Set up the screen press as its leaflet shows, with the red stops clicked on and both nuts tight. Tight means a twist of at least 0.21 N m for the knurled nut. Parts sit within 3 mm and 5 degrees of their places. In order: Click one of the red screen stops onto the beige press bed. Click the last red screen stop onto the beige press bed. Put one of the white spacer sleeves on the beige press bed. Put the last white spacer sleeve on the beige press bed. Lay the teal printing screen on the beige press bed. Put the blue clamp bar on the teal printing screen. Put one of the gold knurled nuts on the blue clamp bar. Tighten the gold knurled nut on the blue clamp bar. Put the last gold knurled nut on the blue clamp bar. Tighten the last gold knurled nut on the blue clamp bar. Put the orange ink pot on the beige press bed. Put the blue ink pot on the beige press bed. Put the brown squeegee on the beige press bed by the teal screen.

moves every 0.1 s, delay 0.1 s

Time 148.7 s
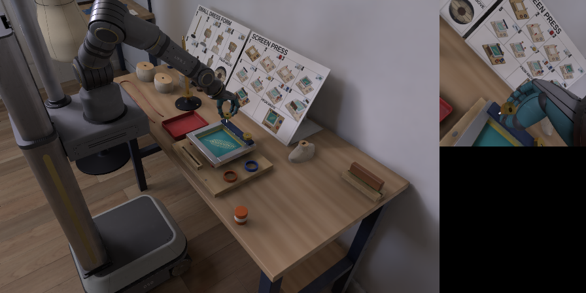C540 R506668498499600499576501565024t513520604i518556605m504557605e432575450

R502497499501437499500e511591441
R501497498502431499500
R500499498502428500500
R499500499502427500500
R499501501501426501500
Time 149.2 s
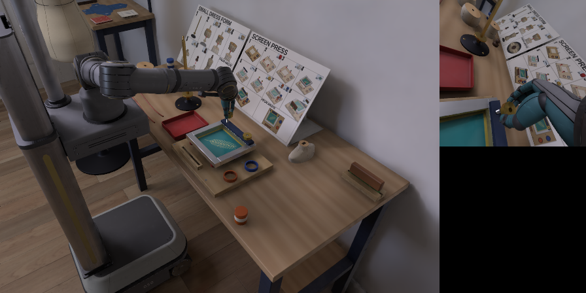C540 R507667496501600499508501600024t513520604i518556605m504557605e440604436

R499501501500426501500
R499501502500426501500e549520551
R500500502500427501500
R500499502500442501500
R500499503499462501500
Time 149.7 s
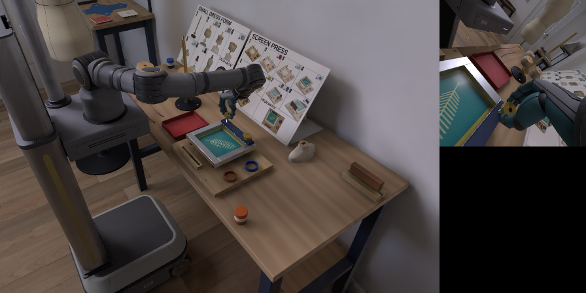C540 R507668496500600502421499562024t513520604i518556605m504557605e456612452

hold
R500499502
hold
hold
hold
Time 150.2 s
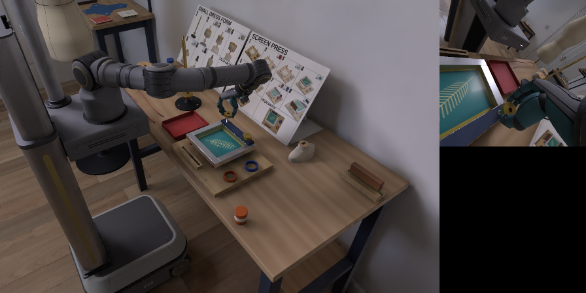C540 R507668496500600500415499553024t513520604i518556605m504557605e459612457

Re500493502
Re500484505
Re500473510
Re500467515
Re500466519
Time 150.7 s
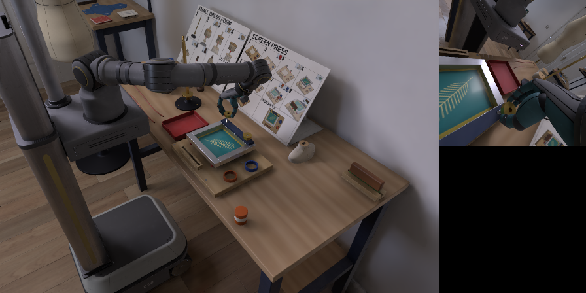C540 R507668496499600500415499553024t513520604i518556605m504557605e459606459

Re500468522
Re500471524
Re500474526
Re500476528
Re500479529
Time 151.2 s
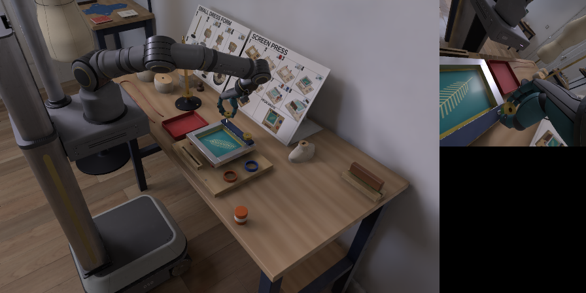C540 R507668496499600500415499553024t513520604i518556605m504557605e459596468

Re500484527
hold
hold
hold
hold
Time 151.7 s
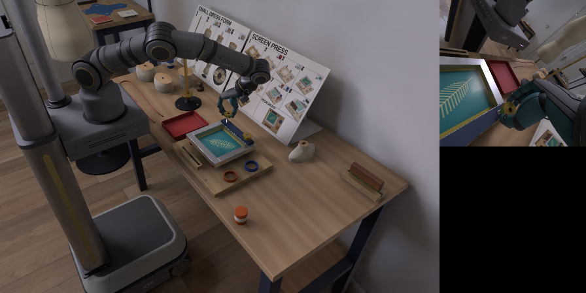C540 R507667496500600500415500553024t513520604i518556605m504557605e459592475

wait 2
R499500500
R498500499
R497501499
R497503499
R498506500
R499507500
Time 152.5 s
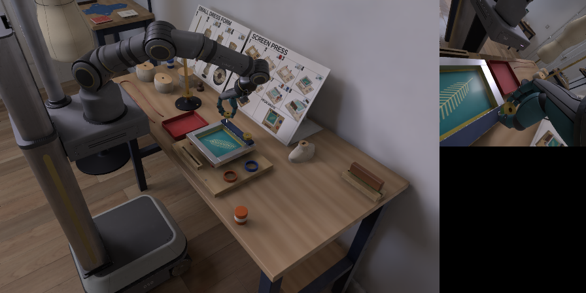C540 R506668496500600500415500553024t513520604i518556605m504557605e459591475

R500508500
R500508500
R501507501
R501506500
hold
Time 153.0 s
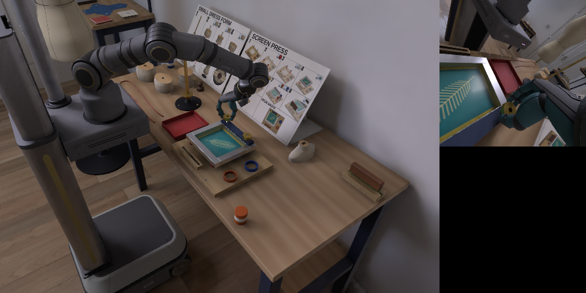C540 R506671496500600500415500553024t513521604i518556605m504557605e460593475

Rt500511497m500495498
hold
hold
R500499501500523500500t500514497i499491498m500493498
R500499502500546500500i499490498
R499499502500566500500t500515496i499490497
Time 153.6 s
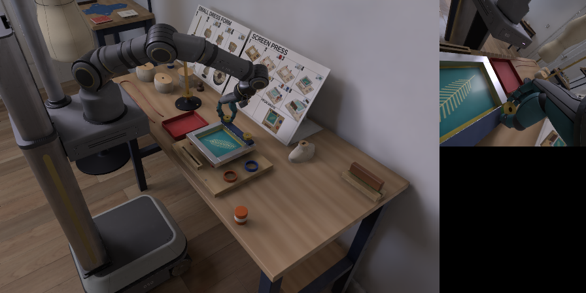C540 R506672496500600500420500560023t513521604i518556605m503557605e459591473

R499498503500576500500
R500498502500579500500
R501498502500581500500
R501498501501581500500
R502498501501581500500
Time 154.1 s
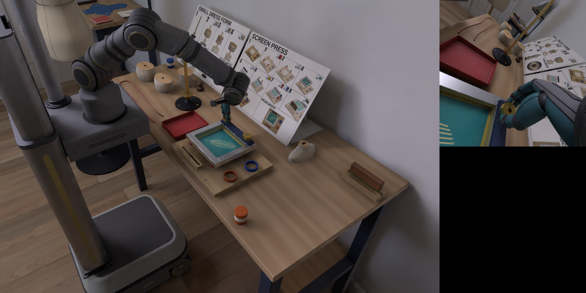C540 R506672497500600500514500599023t513519604i518555605m503556605e445575466

R502498501500580500500i499493498m501496498
R503499500500580500500
R502501500499579500500
R501500499499578501500e490503477
R501500498499578501500
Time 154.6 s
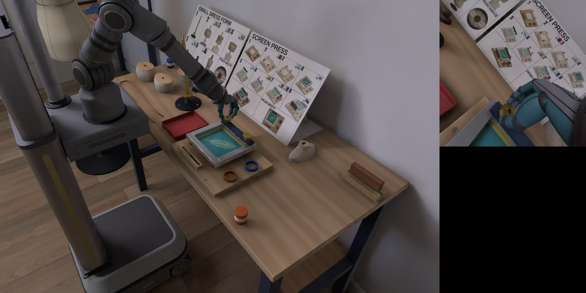C540 R507672498501600501592499538023t513519604i517554605m504555604e435567465

R501499498499578501500t500518495m500497499
R501499498499579500500e527514512
R501499497499579499500
R501500497499580499500
R500500497499580500500
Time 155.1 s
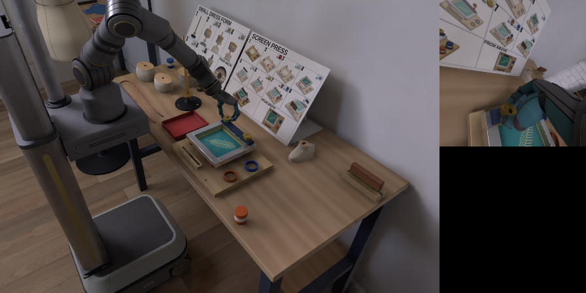C540 R508672498500600501581500442023t512520604i517555605m504557604e444573468

R499500497499580500500e539534527
R498500498499580501500
R498500498499580501500
R498501498499580501500t502514497i500495499m500496499
R498501498499579501500t501505499i500498499m500498499
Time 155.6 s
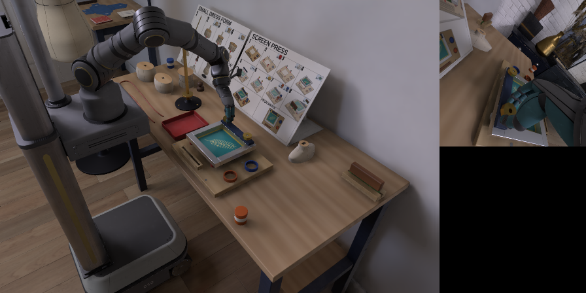C540 R508672496501600501501501400023t512520604i517555605m504557605e457586477

R497500499499574501500t500499500i500501500m500501500
R498501500500538501500t500499500
R499501500500493501500t500498500i500502500m500502500e499499498
R500500501500453500500t500498500i500502500m500502500
R501499501500432500500t500495500i499506500m500505500
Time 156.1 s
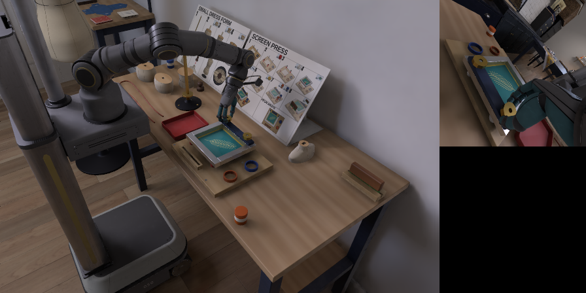C540 R508672496500600500453500412029t512517604i518557605m504559605e460591479

R501499502500423500500t500492500i500509501m500507501
R500498502500420500500t500494500i500508500m500507500e471462480
R499499503499420500500t501498500m500504500
R498498503499420500500m500502500
R498499502500420500500i500501500e461468472
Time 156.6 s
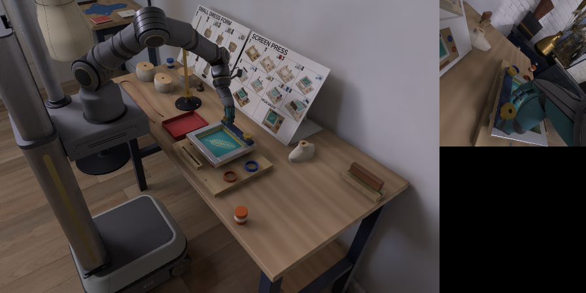C540 R508672497500600500549500413043t512511604i517566605m504567605e450578472

R497499502500420500500
R496500501500420500500
R496500501500420500500e465485473
R496500500500422501500e473490480
R497501500500424500500
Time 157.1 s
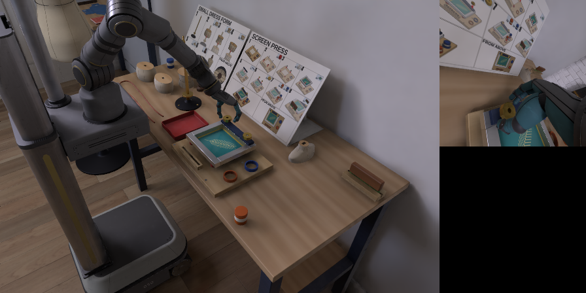C540 R507672498500600499599500488043t513511604i517567605m504567605e436569463

R499499499501424499500e499490522
R501497499502423498500
R501496498502422499500
R498497495500421501500
R498500494499420502500
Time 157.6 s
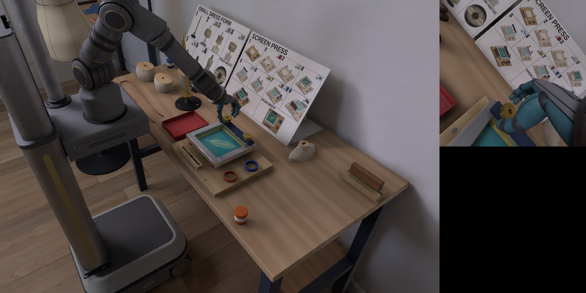C540 R506672498502600501564498577043t513511604i517567605m504567605e439569467

R499501494498420502500t500501500i500499500m500499500
R501501495499420501500t500505500i500495500m500495500
R503501496499421501500
R503501497499421501500t500505500i500495500m500495500
R504501498499422500500t500504500i500496500m500495500
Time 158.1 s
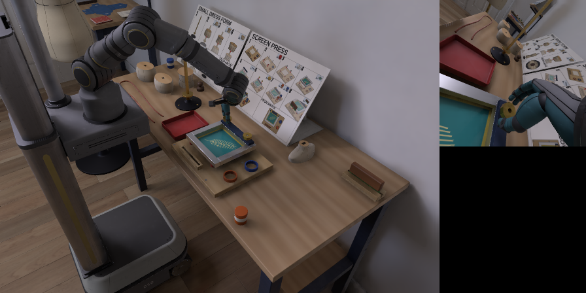C540 R506672496501600501465499594035t513515604i517563605m504563605e454584469

R503501499499437500500t500504500i500496500m500495500
R503500500499460501500t500504500i500496500m500495500
Rt500504500i500496500m500501500
Rt500504500i500501500
R501500500500498500500t500503499i500498499m500497499
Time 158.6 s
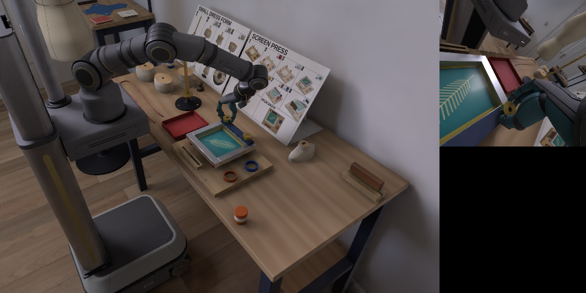C540 R506672496499600500415500553027t513520605i518559605m504560605e460593475

Rt500508498i500493499m500494499
Ri500492499
Rt500509498i500492499
R501500500500516500500t500510498i500493498
R501500501500539500500m500495498
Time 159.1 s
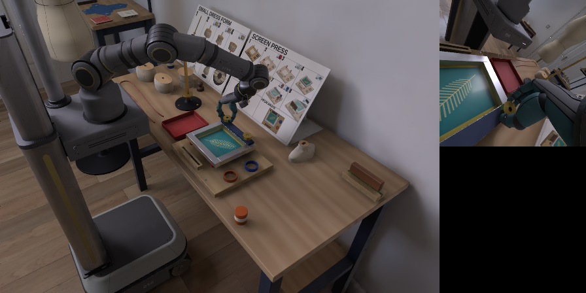C540 R506672496500600500416499554024t513521604i518558605m503558606e460593475

R500500501500560500500t500512497i499492498
R501499501500573500500t501514496i499491497m500494498
R501499501500579500500
R501499502500581500500t500514496
R501499501500581500500i499491498e459455498
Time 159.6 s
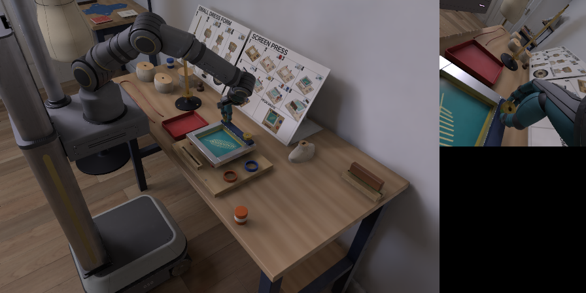C540 R506672497500600500496500600024t515521604i518557605m503557605e450580467

R501499501501581500500
R501499501501581500500
R502499500501582500500
R500501499499580501500t498516496i500494498m500498499
R499501498499577501500e484500473
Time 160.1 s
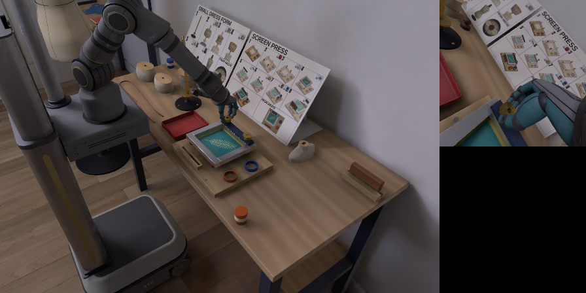C540 R507672498501600501584499554024t513518605i518554604m503555604e437568467

R499500498499576502500i500496499e496508476
R500499498500577501500t501518495
R501498499500579499500t502515496i499493498m501495499
R501499499499580499500e532516520
R500499499499580499500
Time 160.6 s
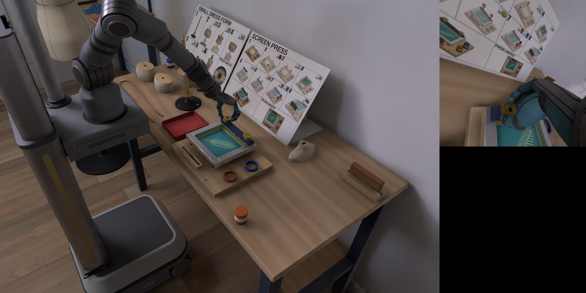C540 R507672498500600501595500467024t513521604i518556605m504557605e440571465

R500499499499580500500
R500499499499580500500e540532528
R500499499499580501500
R500500499499580501500
R499500500499580501500
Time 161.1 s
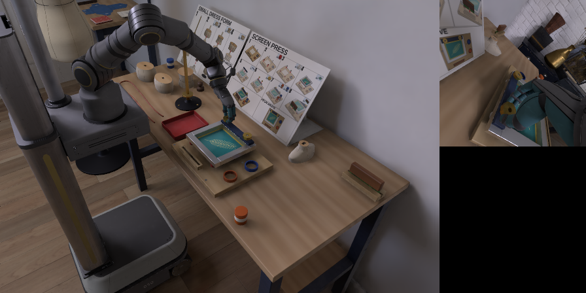C540 R508672497501600501520500402024t513521604i518556605m504557605e454582474

R499500500500580501500t500508498i499497499m500498499
R499500501500580501500t501500500i500500501m500499500
R499500501500555501500t500499500i500501500m500501500
R499499502500511501500t500498500i500501500m500501500e504508501
R499499502500467500500t500498500i500502500m500502500
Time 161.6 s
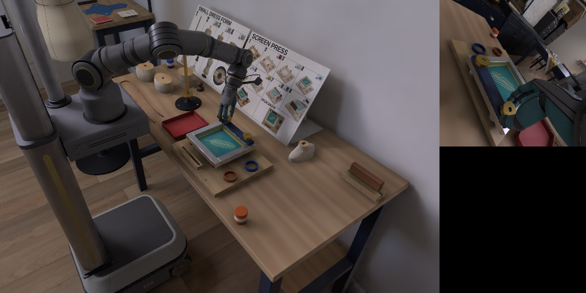C540 R508672496500600500440500420027t513519604i518558605m504559605e461594480

R499499502500439500500t500497500i500502500m500502500
R499499501500425499500t500492500i500508500m500508500
R500499501499421500500t500493500m500507500e473462481
R499499501499420500500t500495500
R499500501499420500500i499502500
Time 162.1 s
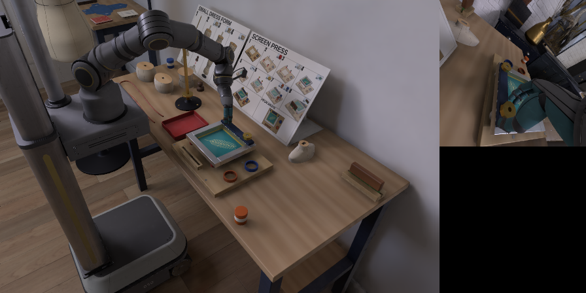C540 R508672497500600500522500403042t513512604i518566605m504567606e454582474

R498500501500420500500
R498500500500420500500e460471470
R497500500500419500500
R498500500500419500500
R498500501500421500500e470489476
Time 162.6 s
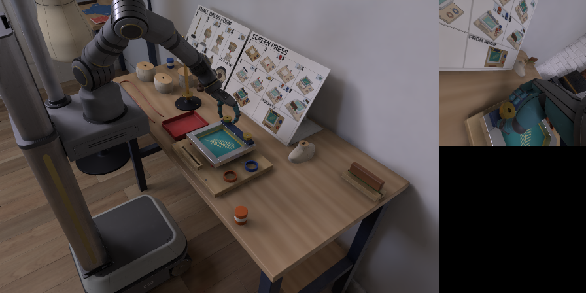C540 R508672497500600500595500470043t513511604i517567605m504567606e440571464

R497501501500426501500
R499501500500429500500
R502498499501428499500
R503496499502425498500
R502495498501422499500
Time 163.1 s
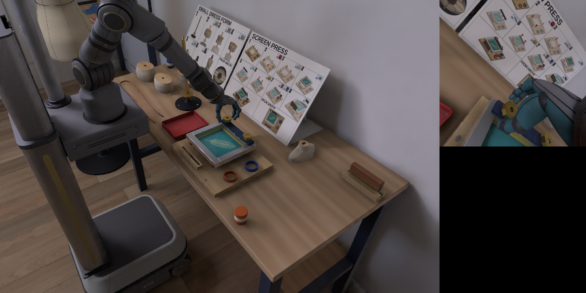C540 R507672498502600500573499569043t513511604i517567605m504567606e437567468

R499498496500421501500
R498500495499420501500
R499501495499420502500t500504500i500497500m500496500
R500501495499420501500t500506500i500495500m500495500
R501500496499421501500m500495500
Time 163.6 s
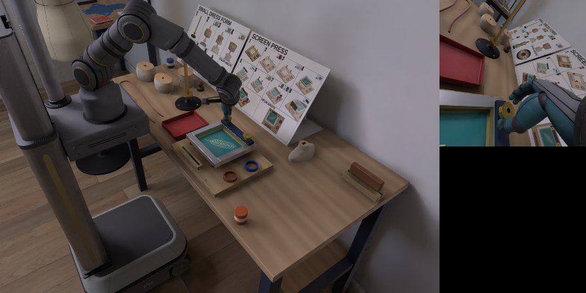C540 R506672497501600501477499597036t513515604i517564605m504564606e450579469

R502500497499421500500t500505500i500495500m500495500
R502500499499426500500t500504500i500495500m500495500
R503501500499446501500t500504500i500495500m500494500
Rt500504500i500495500m500494500
Rt500499500i500499500m500499500
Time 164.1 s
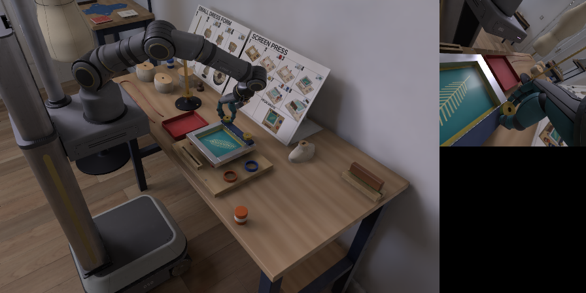C540 R506672496499600500416499555026t513519605i518559606m504558606e460592475

Rt500505499i500496499m500498499
R501500500t500512497i500492498m500496498
Rt501516496i500489497m500494498
R501500500500505500500m500494498
R500500500500525499500t500515496i499488497m500493498
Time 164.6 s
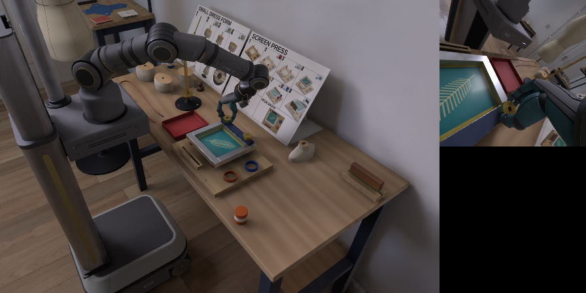C540 R507672496499600500416499554024t513521604i518558605m503558606e460593476

R500500500500547499500
R500499500500566499500
R501499501500575500500t501515496
R501499501501580500500
R501499500501581500500
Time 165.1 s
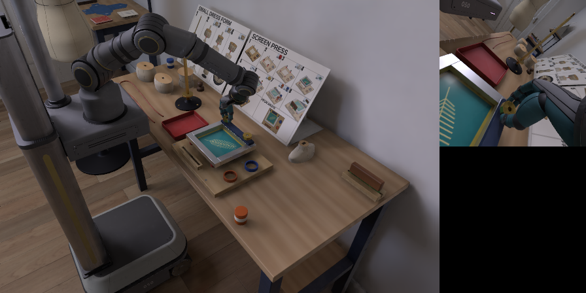C540 R506672497501600500484500599024t514521604i518557605m503557605e452581469

R501499501501581500500
R501499501501581500500
R501499500501581500500
R500500499500580500500t498517495i500492497
R498501498499575502500e477494475
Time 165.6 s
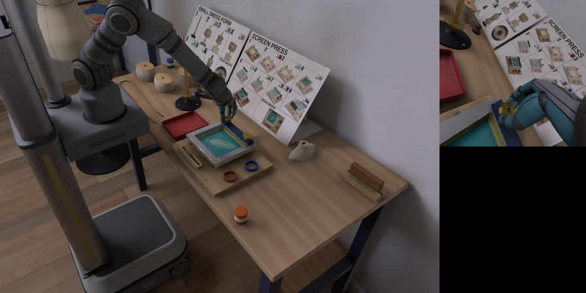C540 R507672498502600501577498564024t513518605i518554605m503554605e438568468

R498501498499569502500i500494498m500498499e487506468
R498500498500568502500
R500499499500571500500t502517495i499492498m501495498e512513492
R501498499500575499500
R501499500500578499500t502515496i498490497m501492497e533517520
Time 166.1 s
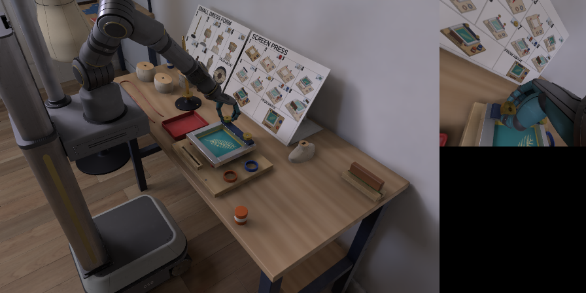C540 R507672498499600500599501487024t512521604i519557605m504558605e437571462

R500499500499579499500
R500499500499580500500
R500499500499580500500i499491498m500494499e540531530
R499499500499580501500
R499500500499580501500
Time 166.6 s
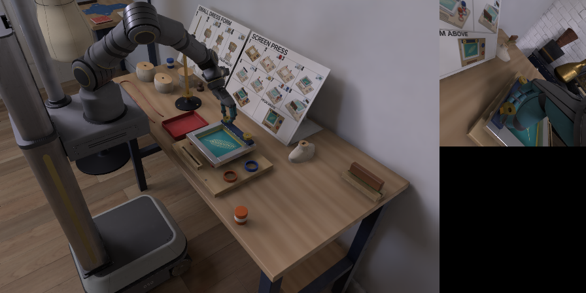C540 R508672497501600501539501408024t512520604i517556605m504557605e451580472

R499500500499580501500
R499500500499580501500t501508498i500495499m500497499
R499500500499579501500t500499500i500499500m500499500e521540512
Ri500501500m500501500
R500500500500510500500t500498500i500501500m500501500
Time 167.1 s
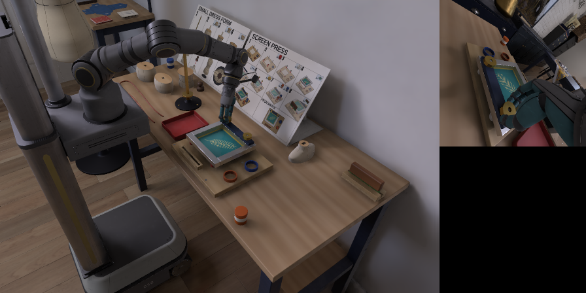C540 R508672496500600500443500418026t512519604i518558605m504558606e461594479

R500500501500467500500t500498500i500502500m500502500
R500500501500438500500t500497500i499503500m500503500
R499500501500426500500t500493500i499509499m500509499
R499499501500421500500i500507500m500508499e473462480
R499499501500420500500
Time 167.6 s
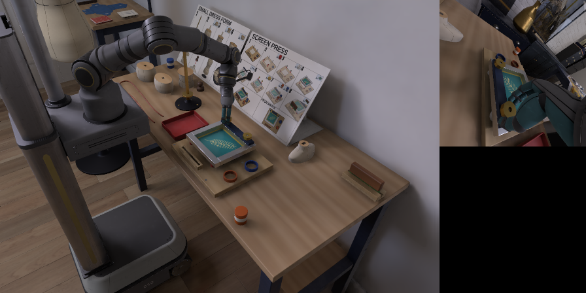C540 R508672497500600500502500400040t512513604i517565605m504566605e456585476

R498500501499420500500m500501500
R498500501499420500500e462467471
R497500501499420500500
R497500500500420500500
R497500500500420500500e462482470
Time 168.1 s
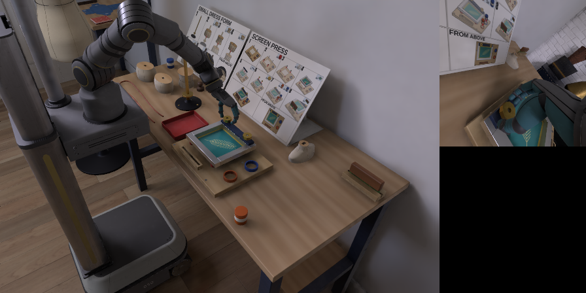C540 R508672497500600499592499460043t512511604i518567605m504567605e443573465

R497500500500422501500
R497500499500427501500
R499500499501430500500
R502498499502430499500
R503496500502426498500
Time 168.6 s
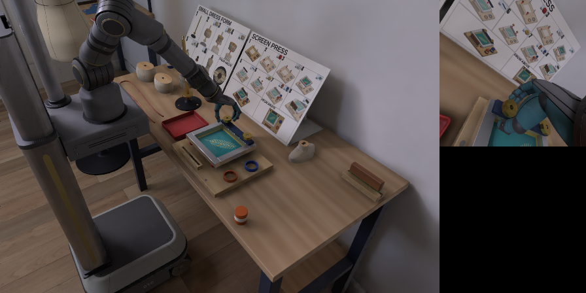C540 R506673498500600499590501544043t512511604i518567605m504567605e436568465

R502495499501423499500
R500497497500421500500
R499499496499421501500
R499501496499421502500t501503500i500497500m500497500
R500501496499421501500t501506500i500495500m500495500
